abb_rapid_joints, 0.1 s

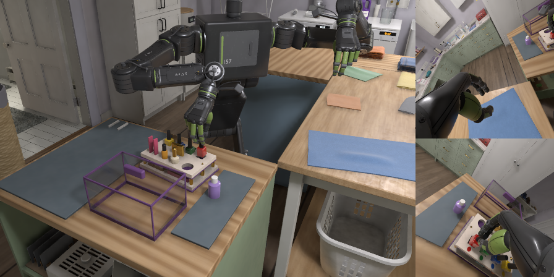R joints 73 50 -79 129 46 -112 114, 422 -235 131, 0 0 -100, 70 -71 0, 5, tips 15 37 124, 24 55 126, 6 58 125, -10 43 56, -22 42 51. L joints 78 68 -41 124 89 -91 29, 400 250 324, 1 0 -100, -91 42 -1, 32, tips 15 -23 124, 24 -70 125, 7 -70 125, -10 -41 66, -21 -39 60. Torso joints 468. Base. Camera 1366 -479 698, -83 23 -50, 26 96 1
T_ROB_R: MoveAbsJ [73.1,50.5,-79.2,128.7,46.2,-112.4,113.7], vmax, fine, tool0;
T_ROB_R: g_MoveTo 5.1;
T_ROB_R: Set_thumb [15.2,36.6,124.1];
T_ROB_R: Set_index [23.7,54.9,125.7];
T_ROB_R: Set_middle [6.2,58.4,125.3];
T_ROB_R: Set_ring [-9.8,43.2,55.6];
T_ROB_R: Set_little [-22.1,42.0,50.9];
T_ROB_L: MoveAbsJ [78.1,67.8,-41.1,124.3,88.8,-91.3,28.9], vmax, fine, tool0;
T_ROB_L: g_MoveTo 32.1;
T_ROB_L: Set_thumb [15.3,-23.2,123.9];
T_ROB_L: Set_index [24.1,-70.4,125.2];
T_ROB_L: Set_middle [6.6,-70.4,125.2];
T_ROB_L: Set_ring [-10.4,-40.6,66.3];
T_ROB_L: Set_little [-21.5,-38.7,60.0];
Set_torso [467.6];
Set_base [0.0,0.0,0.0];

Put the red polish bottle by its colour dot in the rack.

T_ROB_R: MoveAbsJ [74.7,49.7,-82.1,127.9,46.7,-112.7,116.5], vmax, fine, tool0;
T_ROB_R: g_MoveTo 0.0;
T_ROB_R: Set_thumb [16.1,45.3,121.4];
T_ROB_R: Set_index [22.6,50.2,124.2];
T_ROB_R: Set_middle [6.0,54.0,123.1];
T_ROB_R: Set_ring [-9.9,43.3,55.3];
T_ROB_R: Set_little [-21.7,41.8,51.5];
T_ROB_L: MoveAbsJ [77.5,68.1,-41.1,124.6,88.6,-90.8,28.9], vmax, fine, tool0;
T_ROB_L: Set_thumb [15.4,-23.2,123.8];
T_ROB_L: Set_index [24.0,-69.8,125.1];
T_ROB_L: Set_middle [6.5,-69.6,125.2];
T_ROB_L: Set_ring [-10.4,-40.7,65.9];
T_ROB_L: Set_little [-21.3,-38.7,60.0];
Set_torso [470.7];
Set_base [-0.2,-0.1,0.0];
